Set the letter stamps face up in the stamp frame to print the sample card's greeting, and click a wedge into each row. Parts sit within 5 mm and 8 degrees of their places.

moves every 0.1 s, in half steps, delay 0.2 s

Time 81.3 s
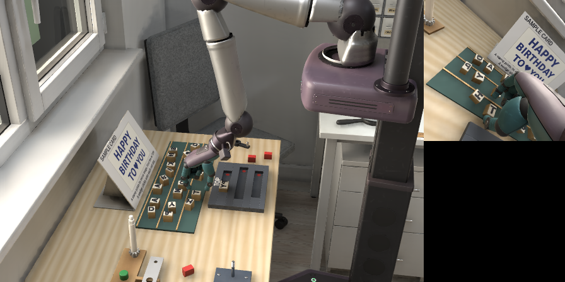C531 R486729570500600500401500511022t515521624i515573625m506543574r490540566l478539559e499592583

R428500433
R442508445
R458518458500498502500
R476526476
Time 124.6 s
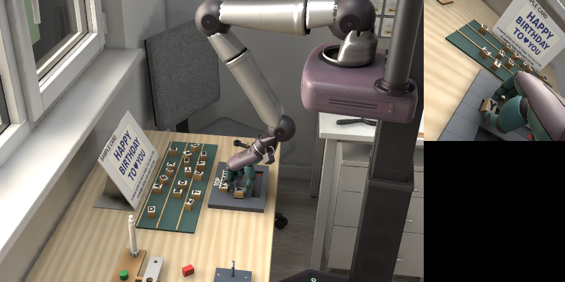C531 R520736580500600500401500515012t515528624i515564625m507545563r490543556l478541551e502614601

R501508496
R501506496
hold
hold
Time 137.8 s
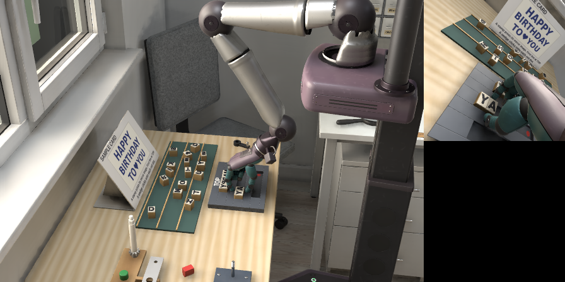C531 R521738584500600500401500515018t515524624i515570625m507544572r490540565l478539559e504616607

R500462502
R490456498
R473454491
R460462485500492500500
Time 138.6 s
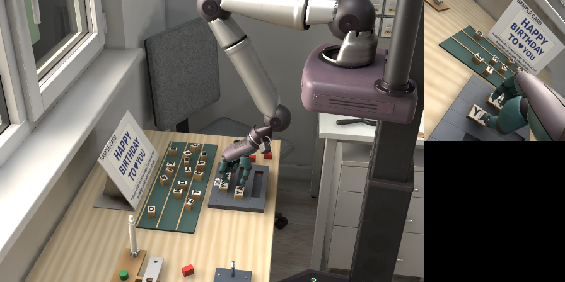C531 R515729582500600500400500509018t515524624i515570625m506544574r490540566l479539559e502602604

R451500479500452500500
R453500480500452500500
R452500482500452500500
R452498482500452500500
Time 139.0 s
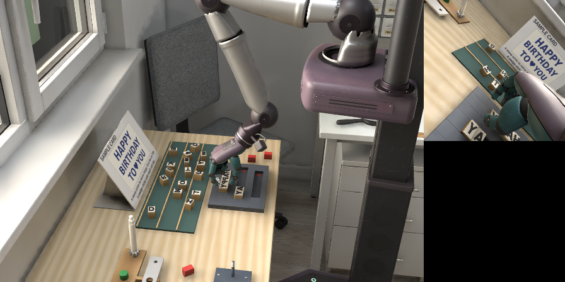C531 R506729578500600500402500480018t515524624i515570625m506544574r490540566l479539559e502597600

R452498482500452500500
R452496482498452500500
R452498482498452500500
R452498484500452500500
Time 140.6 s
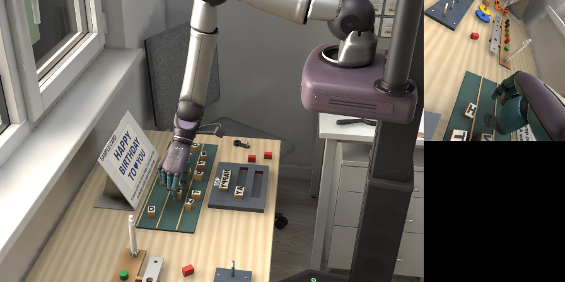C531 R475729566500600500466499406018t515524624i515570625m506544574r490540566l479539559e501592593

R454500482500450500500
R450500481500456500500
R447500481502462500500
R448506481502472498500
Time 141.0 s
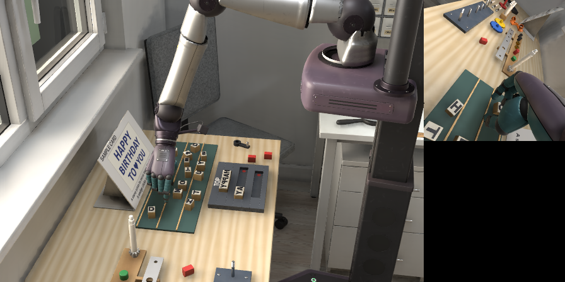C531 R467729563500600499492499400018t515524624i515570625m506544574r490540566l479539559e499597583

R454514482
R466522486500492500500
R481524493
R492520499
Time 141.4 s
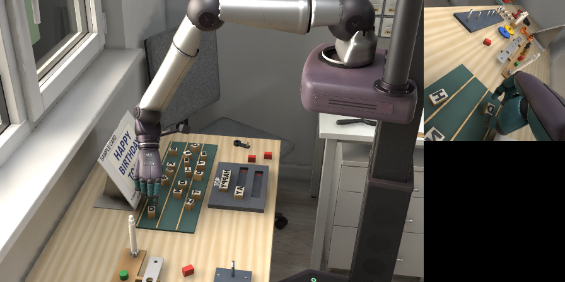C531 R459730560501600500507500400018t515524624i515570625m506544574r490540566l479539559e498604578

R498512500
hold
hold
hold
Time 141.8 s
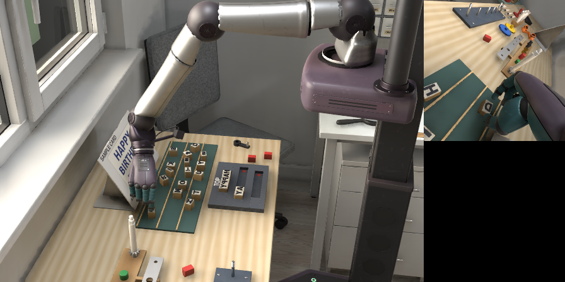C531 R457733560500600500508500400018t515524624i515570625m506544574r490540566l479539559e498608577

hold
R502504500
R502508500
R502514500
R502516500e500522510
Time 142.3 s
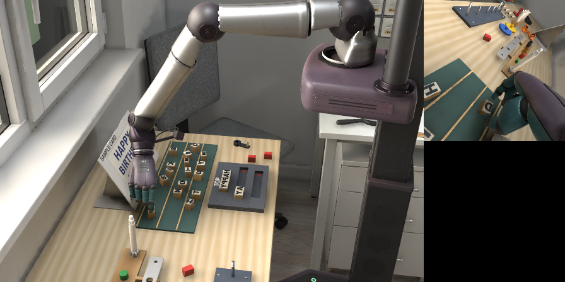C531 R457734559500600500508500400018t515524624i515570625m506544574r490540566l479539559e498609577

R502518500e503520509
R502516500
R502512500
hold
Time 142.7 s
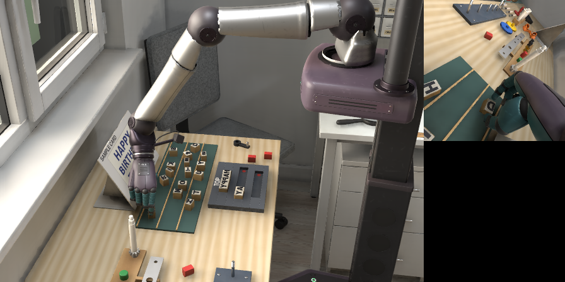C531 R457737559500600500508500400018t515524624i515570625m506544574r490540566l479539559e498612578

hold
Rt500504500i499496500
hold
Ri500496500
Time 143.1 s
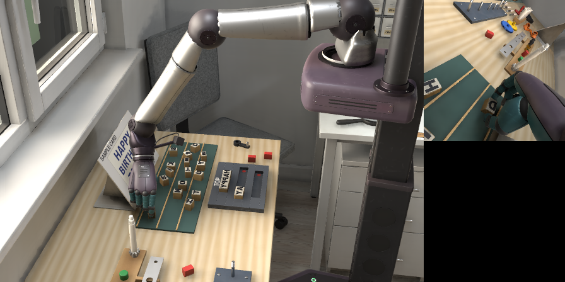C531 R457738559500600500508500400017t515525624i515569625m506544574r490540566l479539559e498613578

Rt500503500i500495500
Rt500499500i500499500
Rt501504499i501495499m500500499
Rt501510497i502490497m500500497r500500497l500500497
Rt501514496i502487496
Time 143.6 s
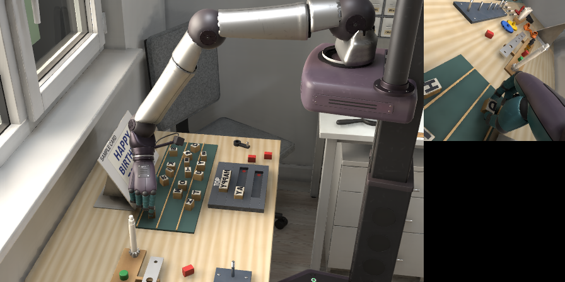C531 R457738559500600500508500400013t515527624i515566625m506544574r490540566l479539559e498613578

Rm500500497r500500497
Rt501513497m500500497r500500497l501501498
Rm500500497l501501498
Rm500500497r500500497l501501498
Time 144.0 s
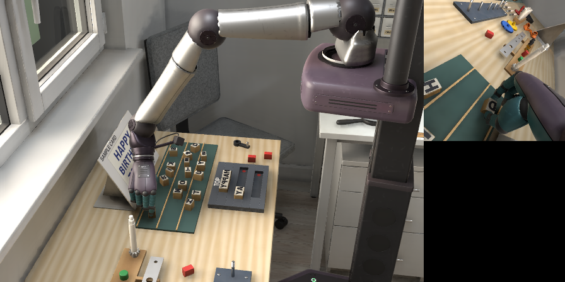C531 R457738559500600500508500400011t515529624i516565625m506544571r490540563l479539557e498613578

Rm500500497r500500497l500500498
hold
Rm500500497r500501497l500500498
hold
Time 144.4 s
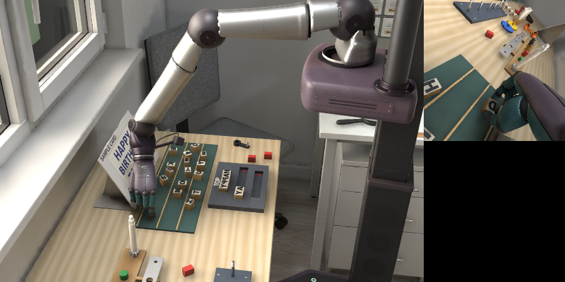C531 R457738559500600500508500400011t515529624i516565625m506544567r490540559l479540554e498613578

R504490501t502513497m500500497l500501498
R504480501
R502464502m500501498r499501499
R504452503
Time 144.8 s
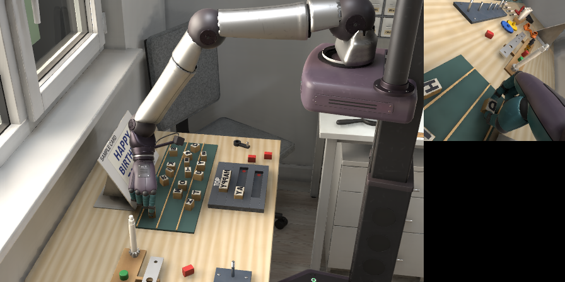C531 R457737559500600500508500400011t515529624i516565625m506544564r490541557l479541552e498612578

R513442508
R526438513r500502499l500501500
R545450522500508500500
R558468528500518500500
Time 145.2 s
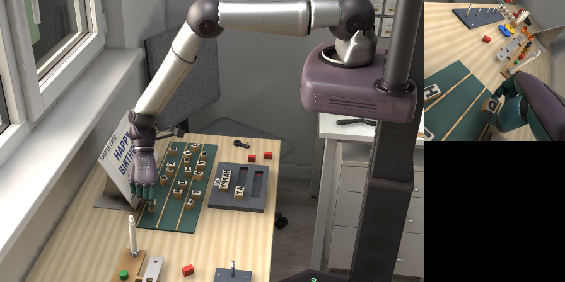C531 R458729560500600500508500400011t516529624i516565625m506545563r490542556l478541551e498603578

R562484529500530500500
R558494528500540498500
R554498526500546498500e512462561
R553500523500548500500e514470571
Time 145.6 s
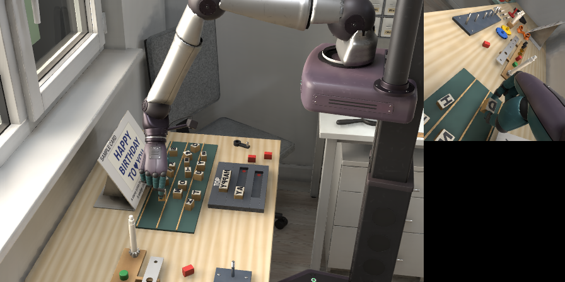C531 R467726564500600500495500400011t516529624i516565625m506545563r490543556l478542551e499593583

R553500523500550500500e517474578
R553498523500550500500e520480583
R553498523500550500500e522486583
R553498523500550500500
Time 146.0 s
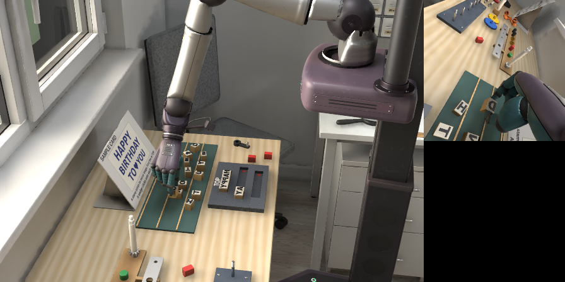C531 R474726568500600500468500405011t516529624i516565625m506545563r490543556l478542551e501589595

R551498523500550500500
R551500523500550500500
R549500525500548500500
R549500525500548500500
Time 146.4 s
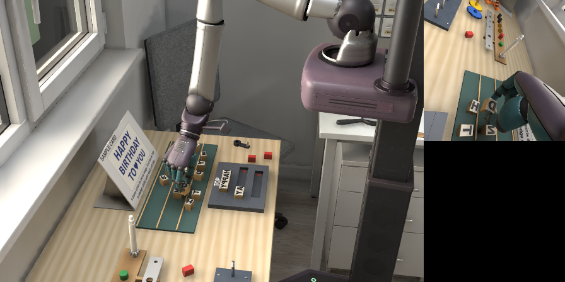C531 R482726571500600500444500417011t516529624i516565625m506545563r490543556l478542551e505587607

R547500524500550500500
R547502524500550500500
R549502525500550500500
R548502527502550500500
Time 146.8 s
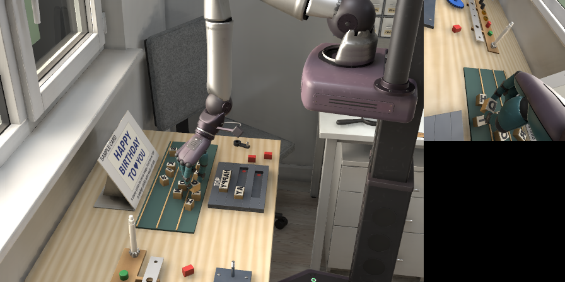C531 R489726575500600499424499435011t516529624i516565625m506545563r490543556l478542551e506587608

R550500525502550500500
R549500525502550500500
R551500523500550500500
R549500523500550500500
